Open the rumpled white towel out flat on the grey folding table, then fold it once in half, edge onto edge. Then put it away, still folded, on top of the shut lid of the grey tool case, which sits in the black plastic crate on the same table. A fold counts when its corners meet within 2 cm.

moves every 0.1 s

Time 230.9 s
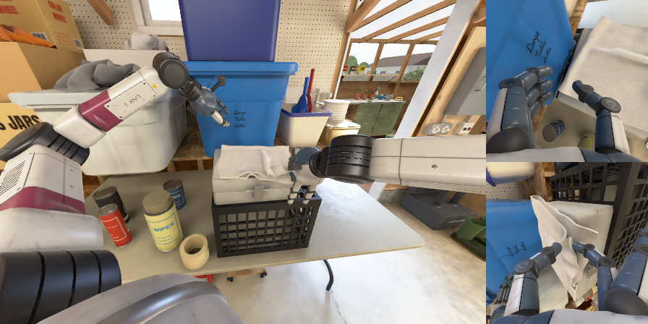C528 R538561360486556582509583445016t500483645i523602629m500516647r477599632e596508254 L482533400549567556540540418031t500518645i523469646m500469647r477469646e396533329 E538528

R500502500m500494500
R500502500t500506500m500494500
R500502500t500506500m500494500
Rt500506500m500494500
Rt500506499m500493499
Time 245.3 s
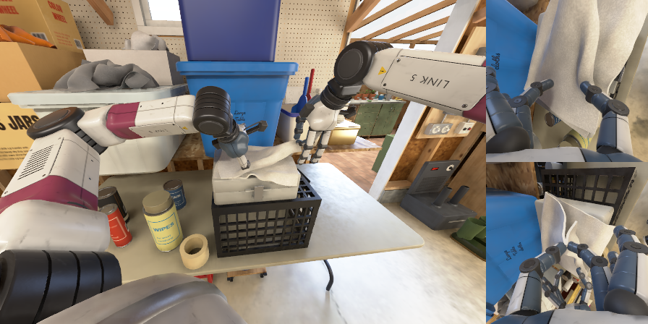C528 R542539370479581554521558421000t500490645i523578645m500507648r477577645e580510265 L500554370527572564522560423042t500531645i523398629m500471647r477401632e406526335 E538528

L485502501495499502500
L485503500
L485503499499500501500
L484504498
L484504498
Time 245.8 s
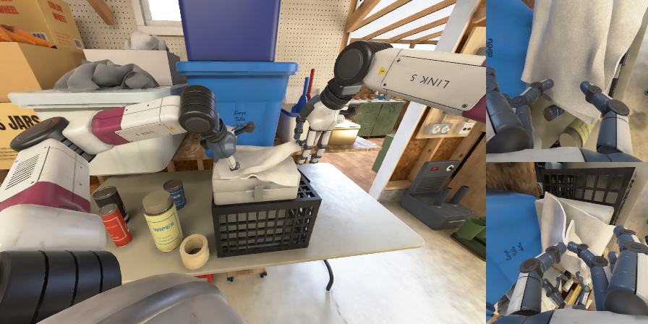C528 R542539370479581554521558421000t500490645i523578645m500507648r477577645e580510265 L491555370526574562522558421042t500531645i523398629m500471647r477401632e400530332 E538528

L485504499
L488503499
L493502499
hold
hold
hold
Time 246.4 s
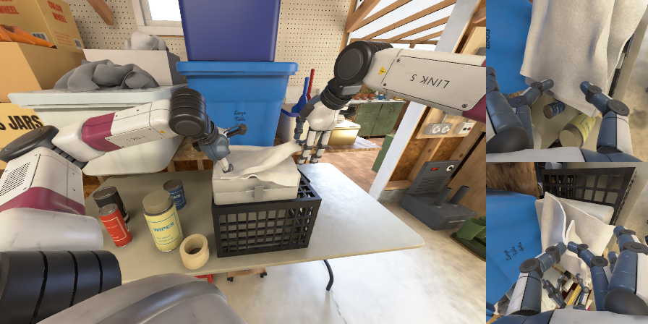C528 R542539370479581554521558421000t500490645i523578645m500507648r477577645e580510265 L487557369526574562522558421042t500531645i523398629m500471647r477401632e395534329 E538528

L499500500498498499500
L499501501496497497500
L500502501494496496500
L499503500493495495500
L499503500492494495500
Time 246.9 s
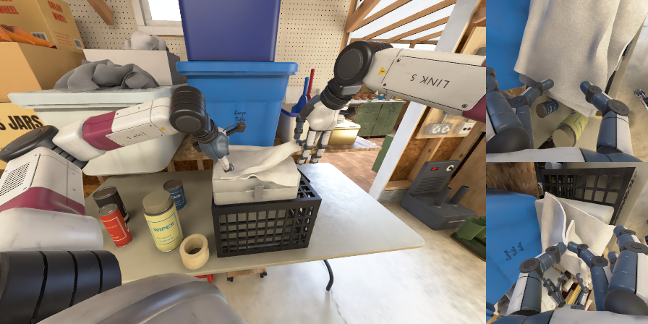C528 R542539370479581554521558421000t500490645i523578645m500507648r477577645e580510265 L487557369527578557529550419042t500531645i523398629m500471647r477401632e395534328 E538528

L499503500491493494500
L500503501492494495500
L500503501493495495500
L500502500494496496500
L499502500496497498500
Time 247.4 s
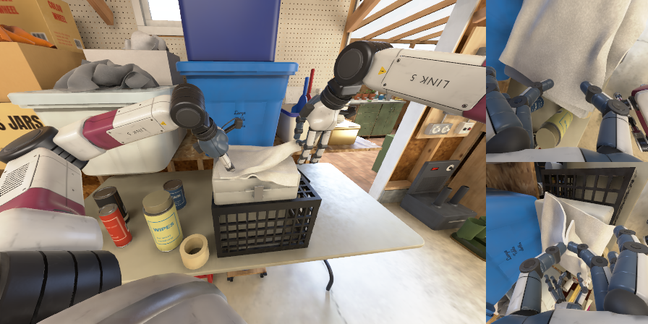C528 R542539370479581554521558421000t500490645i523578645m500507648r477577645e580510265 L487559370528582550541536416042t500531645i523398629m500471647r477401632e395535328 E538528

L500503500498498499500
L500504499
L500505499
L500506499
R502500501
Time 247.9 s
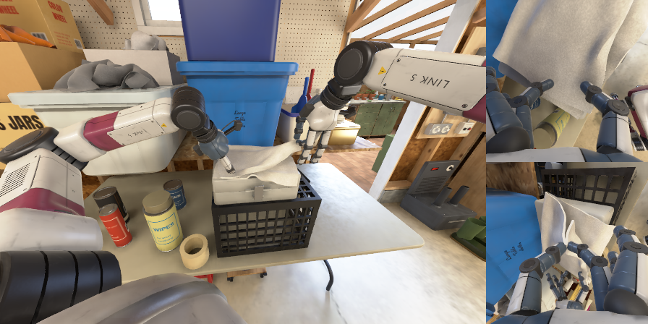C528 R542539370479581554521558421000t500490645i523578645m500507648r477577645e580510265 L487561369529583548544533416042t500531645i523398629m500471647r477401632e395535328 E538528

R504500502
R504500503
R504500503
R504500503 Lt500501500
R503500502
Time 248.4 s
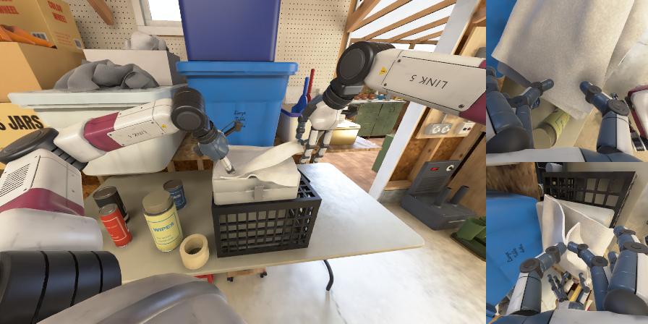C528 R544539372479581554521558421000t500490645i523578645m500507648r477577645e579511266 L487561369529583548544533416042t500530645i523398629m500471647r477401632e395535328 E538528

R502500501
hold
hold
hold
Lt500502501
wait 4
R500501499499501502500 Lt500502500
R500502498498503505500
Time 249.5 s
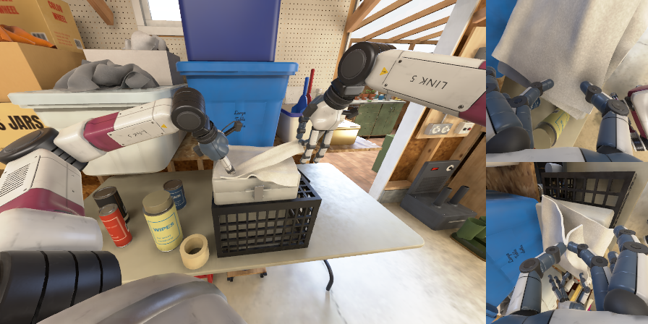C528 R545540372478581554519558421000t500490645i523578645m500507648r477577645e579511266 L487561369529583548544533416042t500531645i523398629m500471647r477401632e395535328 E538528

R499504497497505508500
R498504495496506510500
R498505494494507512500
R498507494493509513500
R497508494493509514500
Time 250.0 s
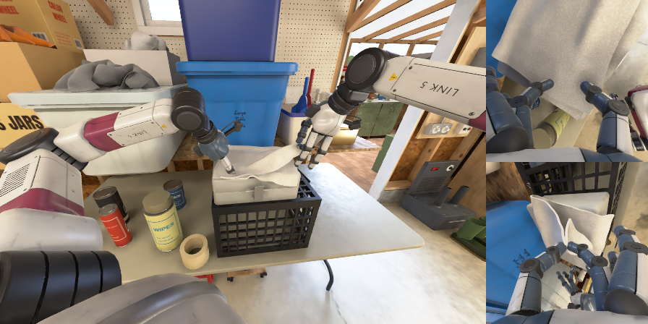C528 R544542369468581550496551414000t500490645i523578645m500507648r477577645e582514265 L487561369529583548544533416042t500531645i523398629m500471647r477401632e395535328 E538528

R497508493493509515500
R498509493492509515500
R498510493491508515500
R497510494491506514500
R498511495491505513500
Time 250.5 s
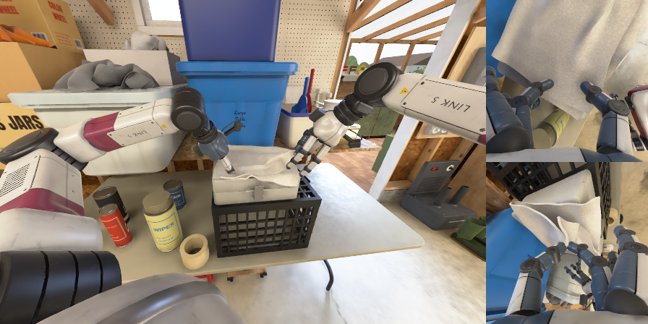C528 R542547365454578543472533410000t500490645i523578645m500507648r477577645e588519265 L487561369529583548544533416043t500531645i523398629m500471647r477401632e395535328 E538528

R498510496492504512500
R499509497493503510500
R499508497495503507500 Lt500501500
R499508497496502505500
R500510498
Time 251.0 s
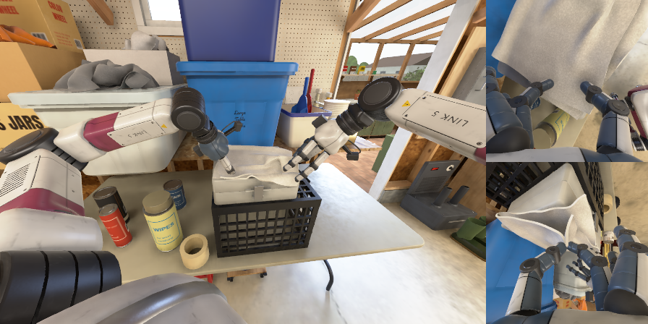C528 R541552363445575538463519409000t500490645i523578645m500507648r477577645e590524265 L487561369529583548544533416042t500531645i523398629m500471647r477401632e395535328 E538528

R500513499
R501513500
R501512502
R501511504
R501511505 L500501501
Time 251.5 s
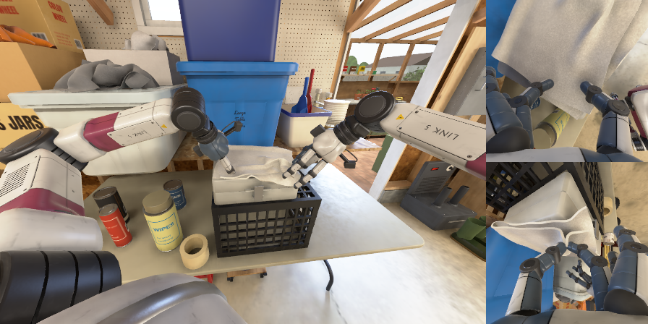C528 R542558364445575538463519409000t500490645i523578645m500507648r477577645e591528265 L487561369529583548544533416042t500531645i523398629m500471647r477401632e395535328 E538528

R501510505
R501509504
R500506503
hold
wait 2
R501501501
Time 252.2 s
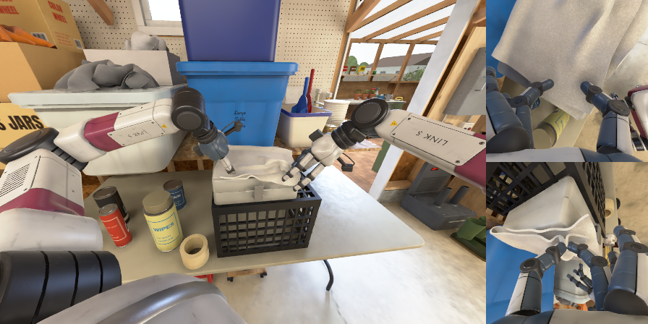C528 R542562366445575538463519409000t500490645i523578645m500507648r477577645e589530267 L487561369529583548544533416043t500531645i523398629m500471647r477401632e395535328 E538528

R501502501
R500503501
R500503501
R500503501
R500503501
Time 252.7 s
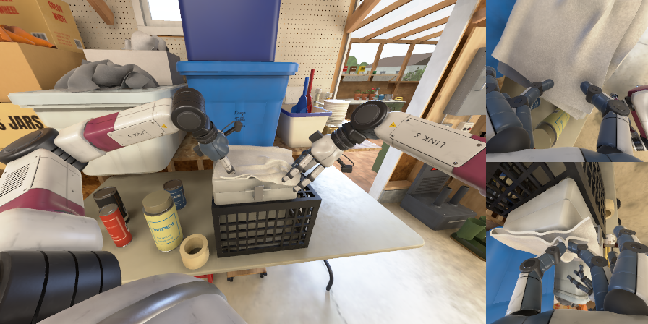C528 R542563366445575538463519409000t500490645i523578645m500507648r477577645e589530267 L487561369529583548544533416043t500531645i523398629m500471647r477401632e395535328 E538528

R500503500
R500503500
hold
R500503501
hold
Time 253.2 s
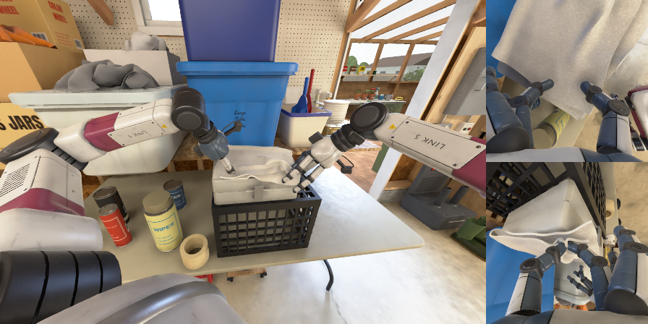C528 R542563366445574538463519409000t500490645i523578645m500507648r477577645e590531267 L487561369529583548544533416043t500531645i523398629m500471647r477401632e395535328 E538528

R500503500
R500503500
hold
R500503501
R500504501 Lt500500501
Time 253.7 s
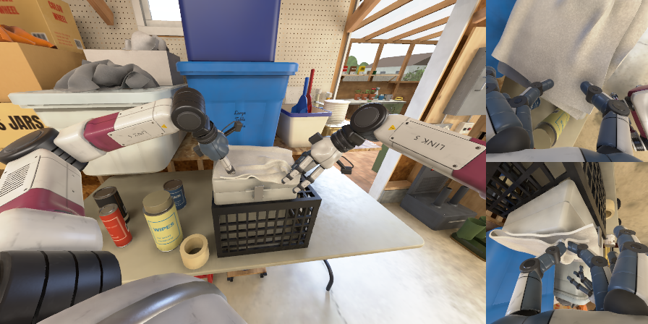C528 R542564366445574538463519409000t500490645i523578645m500507648r477577645e590531267 L487561369529583548544533416043t500531645i523398629m500471647r477401632e395535328 E538528

hold
R500500500
hold
Lt500501500
hold
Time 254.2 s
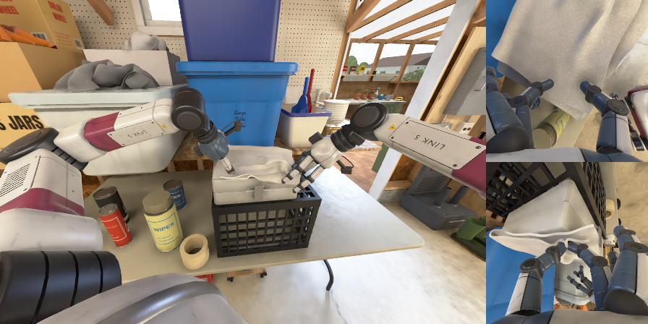C528 R542564366445574538463519409000t500490645i523578645m500507648r477577645e590531267 L487561369529583548544533416042t500531645i523398629m500471647r477401632e395535328 E538528

hold
hold
hold
hold
R501498500
R502495500
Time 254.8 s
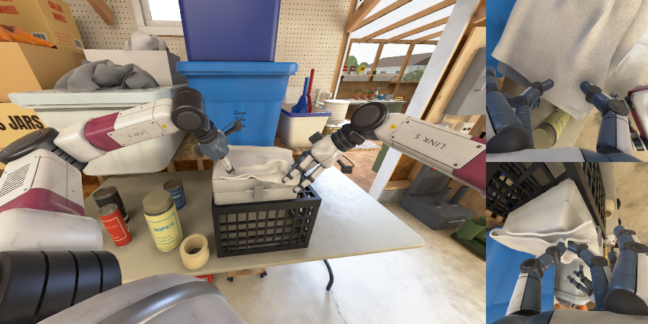C528 R542563366445575538463519409000t500490645i523578645m500507648r477577645e590531267 L487561369529583548544533416042t500531645i523398629m500471647r477401632e395535328 E538528

R502494501501500500500
R502495501502500499500
R502497500503499497500
R502499500504497496500
R503500500505496495500
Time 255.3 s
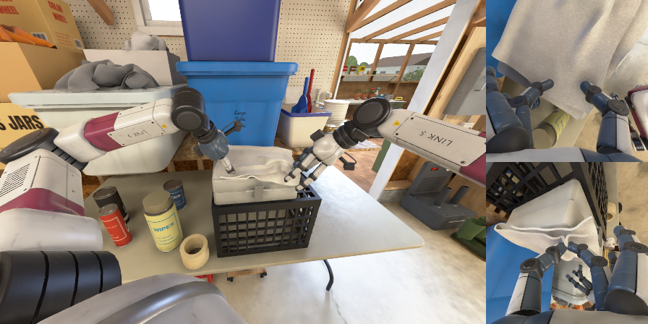C528 R543561366447575540467526409000t500491645i523578645m500507648r477577645e591529266 L487561369529583548544533416042t500531645i523398629m500471647r477401632e395535328 E538528

R504500501506496494500 Lt500501499
R503500501506497494500
R502501501505497495500
R502501500504498496500
R502502500
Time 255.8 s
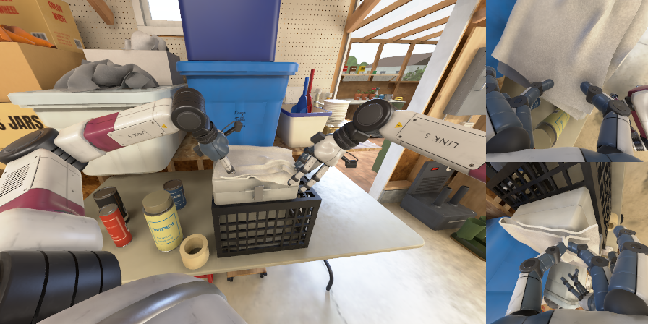C528 R545562366452575545474537411000t500491645i523578645m500507648r477577645e593528264 L487561369529583548544533416043t500531644i523398629m500471647r477401632e395535328 E538528

R501503500501499499500 L500500500
R500505501 Lt500501501
R500505501
R500505501
hold
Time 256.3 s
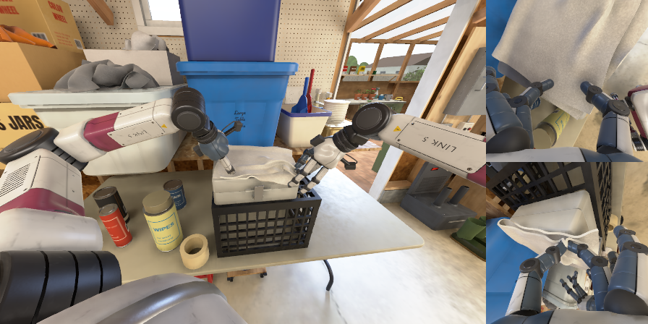C528 R545563367452575545475537411000t500491645i523578645m500507648r477577645e593530264 L487561369529583548544533416042t500531645i523398629m500471647r477401632e395535328 E538528

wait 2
R500502500
R500503501
L497501500
L495501500
L493500501
L493501501
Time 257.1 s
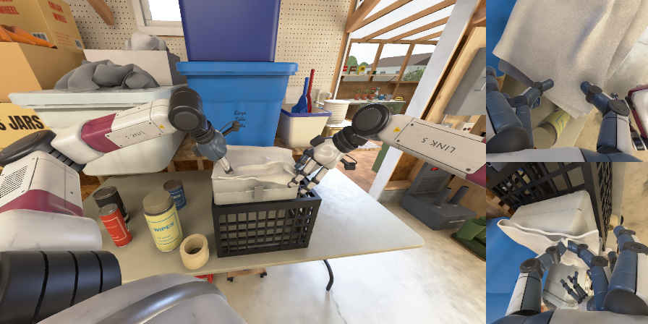C528 R545564367452575545475537411000t500491645i523578645m500507648r477577645e593530265 L485561369529583548544533416043t500531645i523398629m500471647r477401632e393536327 E538528

L493501501
L493501501t500500501
L493501501
L493501500
L494501500
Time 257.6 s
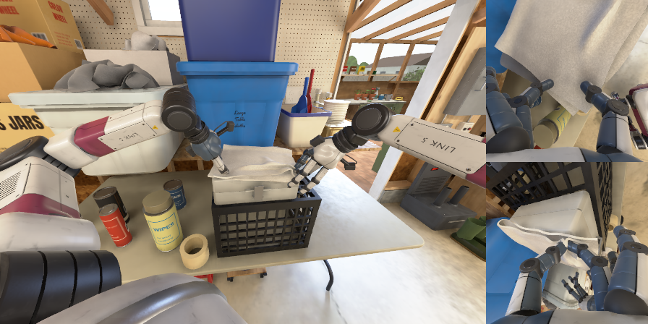C528 R545564367452575545475537411000t500491645i523578645m500507648r477577645e593530265 L481561369529583548544533416043t500531646i523398629m500471647r477401632e391539325 E538528

L494501501
L493501501
L493501501
L495501500t500500499
hold
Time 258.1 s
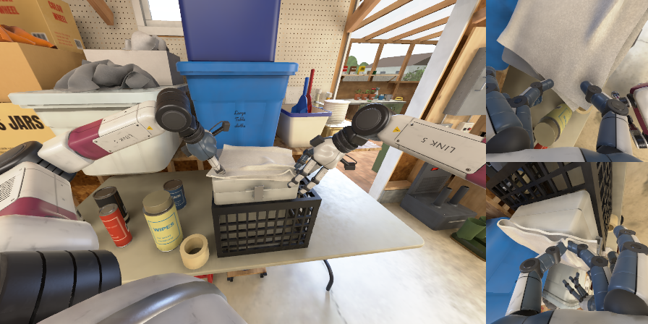C528 R545564367452575545475537411000t500491645i523578645m500507648r477577645e593530265 L478561369529583548544533416043t500531646i523398629m500471647r477401632e389541323 E538528

hold
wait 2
R500499500
R499496500
R497495500
R494496499
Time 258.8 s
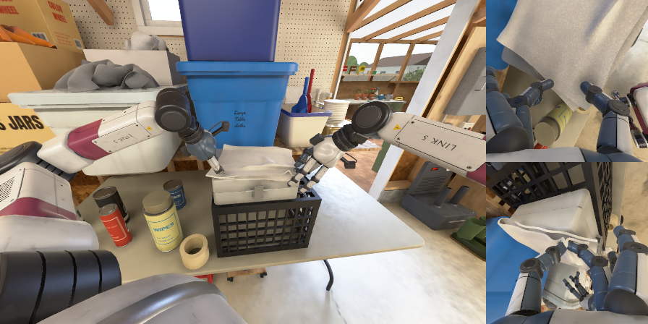C528 R545563367452575545475537411000t500491645i523578645m500507648r477577645e593529265 L478561369529583548544533416042t500531645i523398629m500471647r477401632e389541323 E538528

R492498499
R492500499
R494502500
R497504501
R498506501
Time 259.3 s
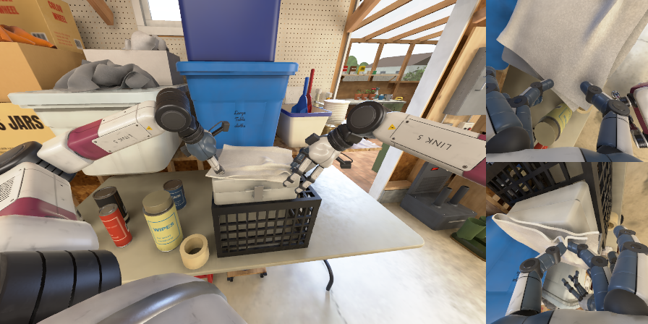C528 R541563366452575545475537411000t500491645i523578645m500507648r477577645e592529265 L478561369529583548544533416042t500531645i523398629m500471647r477401632e389541323 E538528

R499506500
L498500501
L496500501
L495501502
L495501502
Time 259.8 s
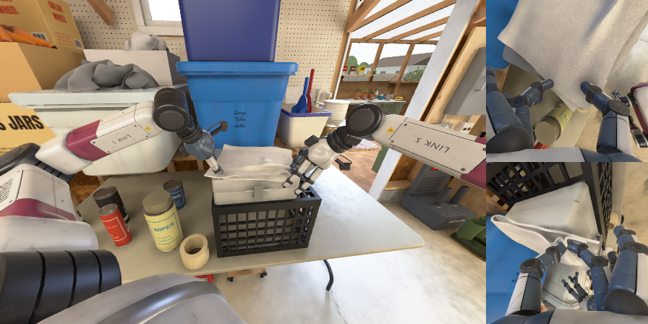C528 R541564366452575545475537411000t500491645i523578645m500507648r477577645e593529265 L477561369529583548544533416042t500531645i523398629m500471647r477401632e388542322 E538528

L495500501
L494500501
L494501501t500500501
L495501501
hold
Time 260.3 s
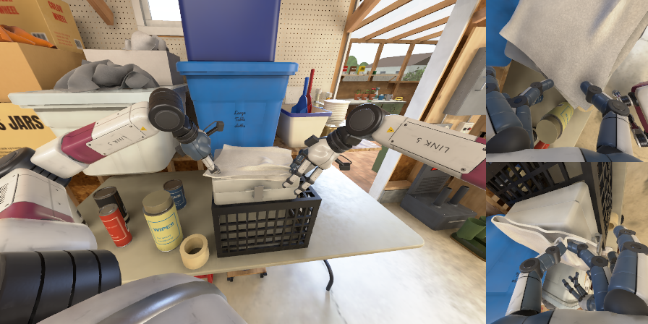C528 R541564366452575545475537411000t500491645i523578645m500507648r477577645e592529265 L474561370529583548544533416043t500531645i523398629m500471647r477401632e387544321 E538528

hold
L499501501
hold
Rt500527484m500459470 L499500501
Rt500518489i500506497m500470480r500507497 L500495501t500499499
R500501499t500501497i500514492m500494494r500514492 L500489501
R500500498t500488500i500519489m500512499r500521487 L501486501
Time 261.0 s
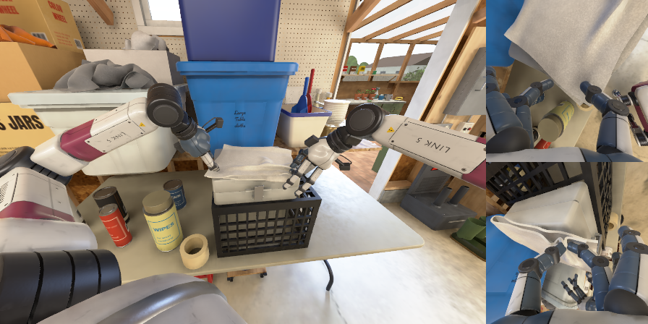C528 R541563366452575545475537411001t500489644i523586640m500508647r477586641e593529265 L474558370529583548544533416042t500530645i523398629m500471647r477401632e388543321 E538528

R500500498t500486500i500515490m500515499 L503485500
R500499499t500485501i500511492m500516500r500511492 L506484500
R500499499t500492501i500508494m500514501r500507495 L507483501
R500499499t500498501m500511501 L507485501
R500497499m500504500 L506488501
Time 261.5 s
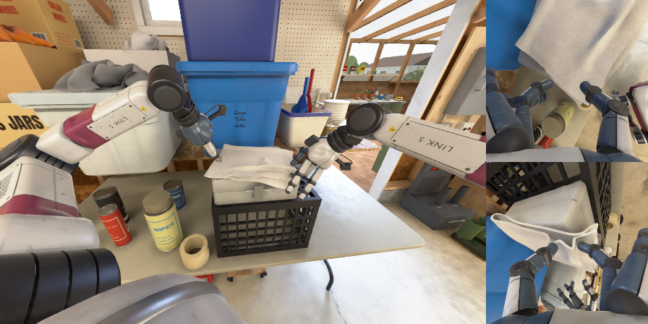C528 R541563365452575545475537411032t500476645i523603629m500526646r477602630e593529264 L477550370528583548544533416042t500530645i523398629m500471647r477401632e391538324 E538528

R501492500t500505498i500499501m500491498r500499501
R503486501t500510496i500495504m500481495r500497502 L501498500
R504483502t500515494i500494505m500474491r500494505
R505482503t500512496i500494505m500482494r500493505
R504486504502498498500t500493503i500504497m500511505r500504496
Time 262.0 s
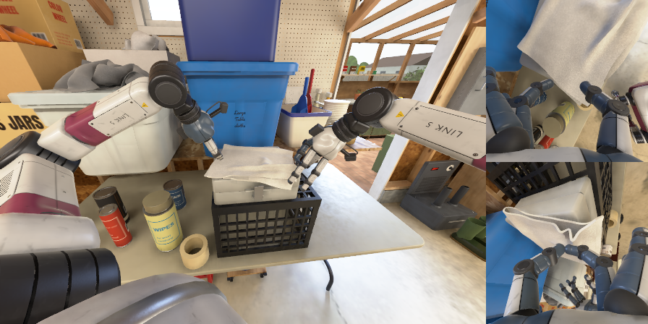C528 R543556366452575545475537411000t500488641i523597634m500504639r477597634e592525264 L477549370528583548544533416042t500530645i523398629m500471647r477401632e392536325 E538528

R502490504504497495500r500506495
R502492504507496492500
R503491504509494491500
R504489505510493489500
R504488507511493488500
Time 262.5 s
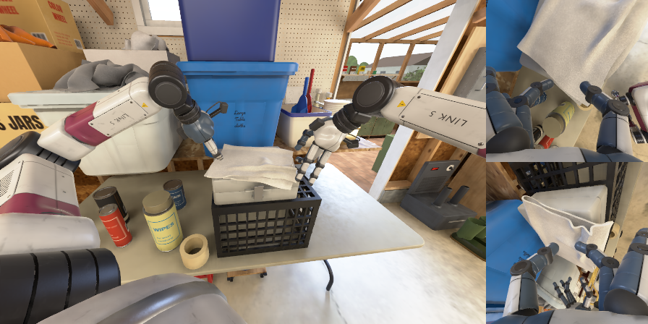C528 R544551369458576550489551415025t500478645i523602630m500520647r477603629e590522264 L477549370528583548544533416042t500530645i523398629m500471647r477401632e392536325 E538528

R503489508511492487500
R503489508511492487500
R503489507510493489500
R503490506509494490500
R503491505508495491500
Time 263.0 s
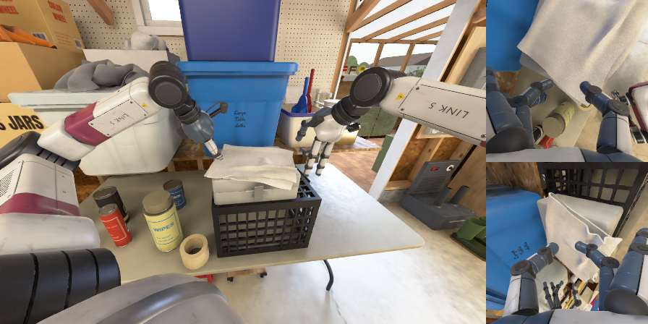C528 R546545373467573560513566426026t500477645i523602630m500521647r477603629e589518264 L477549370528583548544533416042t500530645i523398629m500471647r477401632e392536325 E538528

R503493504507495493500
R502495503505497495500
R501497503503498497500
R500498501502499498500
R500500500
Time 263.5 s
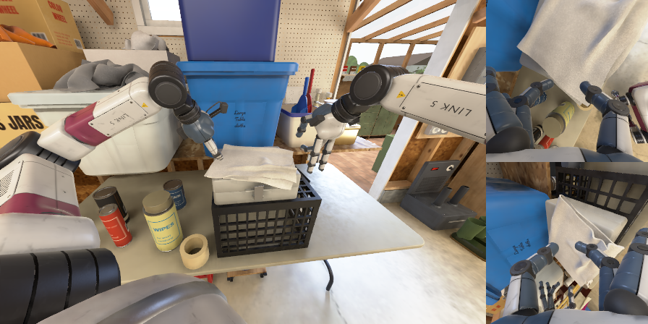C528 R547542374470571564523571433026t500477645i523602630m500521647r477603629e589517263 L477549370528583548544533416042t500530645i523398629m500471647r477401632e392536325 E538528

L500500500
hold
R501501499 L501500501
R505504494498501500500 L507499505500497499500
R510508488496502499500 L514498511500495498500
R515512482494503498500 L522497516501493498500
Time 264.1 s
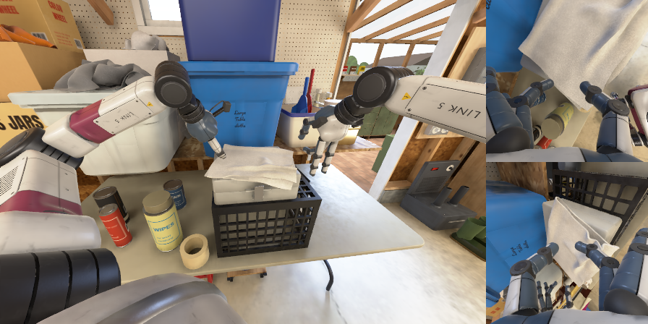C528 R548543372471572563523569432026t500477645i523602630m500521647r477603629e592517261 L479549372528583549546533418042t500530645i523398629m500471647r477401632e394534327 E538528

R517514478493503497500 L528497520501490497500
R516513478493503498500 L534496524502488496500
R515512481494503498500 L538496527502487496500
R511509485495502498500 L541498527502486495500
R508507489496502499500 L544501525502485495500e545481520
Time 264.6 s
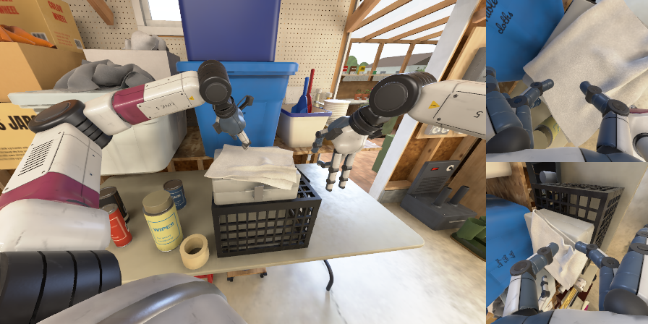C528 R557550361478580556521560423026t500477645i523602630m500521647r477603629e599515255 L498547386521580556566531431042t500530645i523398629m500471647r477401632e410521337 E538528

L546504522502485496500
R502501499 L547508518502486497500
L546510515502486497500
L544511513502486497500
L539510511502488497500
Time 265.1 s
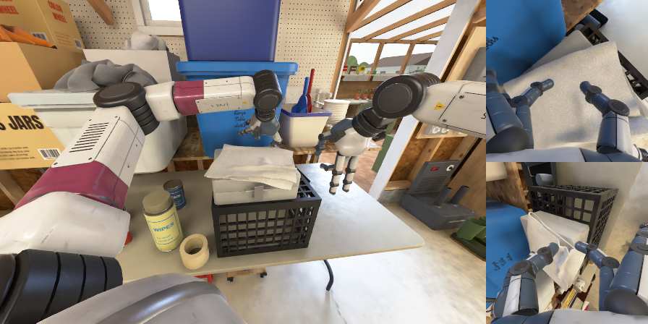C528 R558551360479581555521559422026t500477645i523602630m500521647r477603629e600515255 L522551396510578562583528452042t500530645i523398629m500471647r477401632e438513345 E538528

L532509509502490498500
L523509506501493498500
L515510503501495498500
L509512502
L505513501
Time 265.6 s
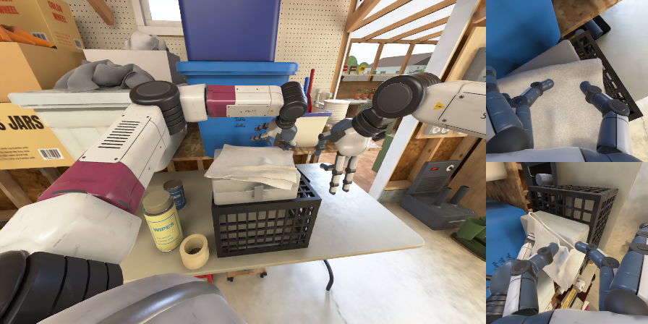C528 R558551360479581555521559422026t500477645i523602630m500521647r477603629e600515255 L533557399504577564589526463042t500530645i523398629m500471647r477401632e453513346 E538528

L502514501
L500513501
L498510504
L497505508
L496502510
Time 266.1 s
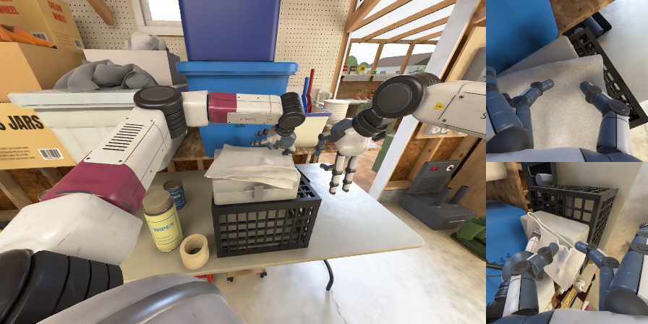C528 R558551360479581555521559422026t500477645i523602630m500521647r477603629e600515255 L533562401504577564589526463042t500530645i523398629m500471647r477401632e453516347 E538528

L496501511t500501500
L496501512
L495501512
L495501512t500501501
L495501512
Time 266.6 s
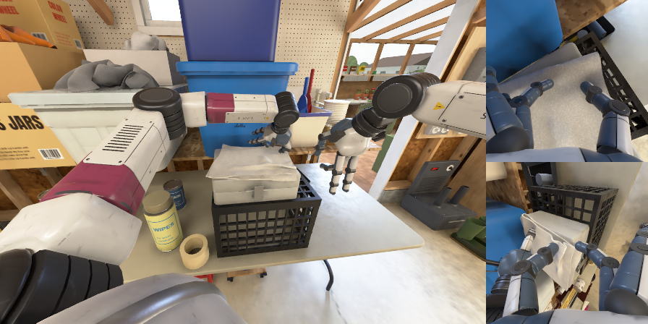C528 R558551360479581555521559422026t500477645i523602630m500521647r477603629e600515255 L531562407504577564589526463043t500531645i523398629m500471647r477401632e452517348 E538528

L495501511
L494501511
L494501511
L495501510
L496501506t500499500
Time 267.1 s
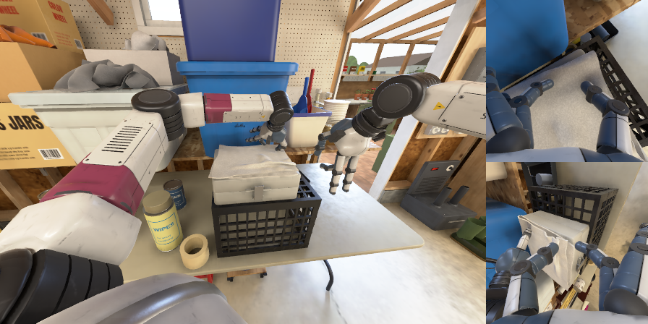C528 R558551360479581555521559422026t500477645i523602630m500521647r477603629e600515255 L528562412505577564589526463043t500532645i523398629m500471647r477401632e450517348 E538528

L498501503
hold
hold
R499501501500497498500t500497500m500504500
R499501502501495496500t500493500m500507500
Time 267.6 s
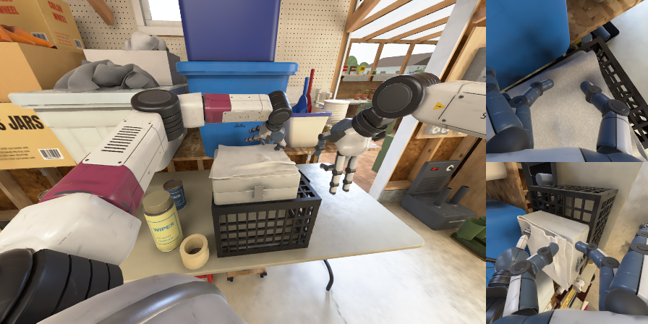C528 R558551360479581555521559422026t500477645i523602630m500521647r477603629e600515255 L527562413505577564589526463043t500531645i523398629m500471647r477401632e450518348 E538528

R498501503502493494500
R498501503502491493500
R498501504502488492500 Lt500499499
R498501505503487490500
R497501505503486489500
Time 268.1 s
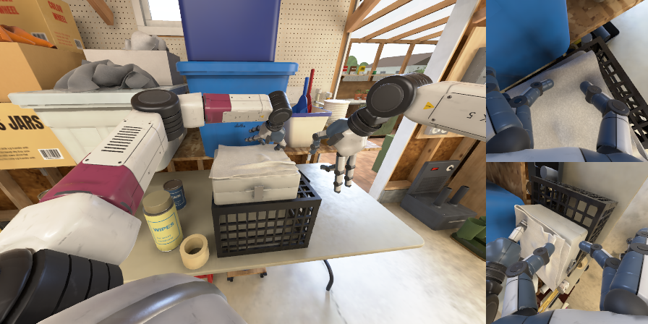C528 R557552362480582554544557431039t500471645i523602630m500527647r477603629e598516257 L527562413505577564589526463042t500530645i523398629m500471647r477401632e450518348 E538528

R497500504503486489500 L500501500
R497501505503486489500
R497501505504485489500 Lt500501500
R497501505504485490500
R497501505503486490500 Lt500501501
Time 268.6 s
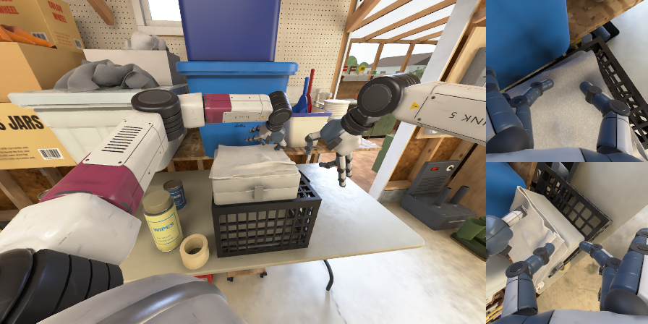C528 R556552364482582554571549450039t500471645i523602630m500527647r477603629e595517259 L527562413504577564589526463042t500530644i523398629m500471647r477401632e450518348 E538528

R497501505503486489500 Lt500501501
R496501505503485489500
R497501505503485489500 Lt500502501
R497501505503486489500
R497501505504486489500
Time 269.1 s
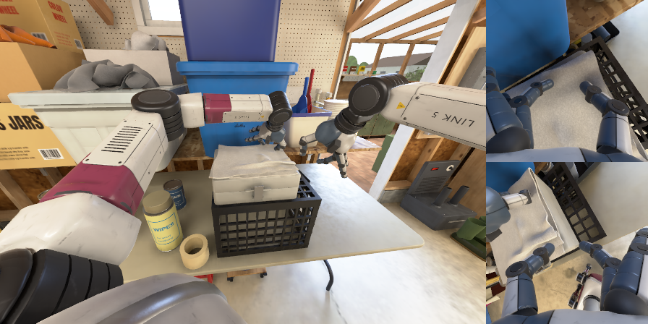C528 R554553366483583554589536472039t500471645i523602630m500527647r477603629e592517262 L527562413504577564589526463042t500530645i523398629m500471647r477401632e450518348 E538528

R498501505504485489500
R498502505503485489500
R497502505503486489500
R497501505503486489500 Lt500502500
R497501505503485489500
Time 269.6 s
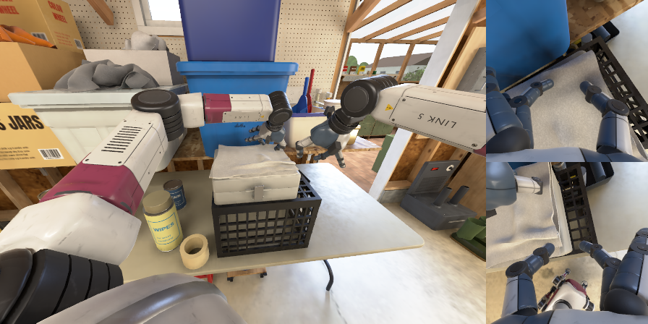C528 R553553369486582555599515502039t500471645i523602630m500527647r477603629e589518264 L527562413505577564589526463042t500530645i523398629m500471647r477401632e450518348 E538528

R497501505503485490500
R497501505503486490500 Lt500502500
R498501504504486489500
R498502504504486489500
R498502504503486490500
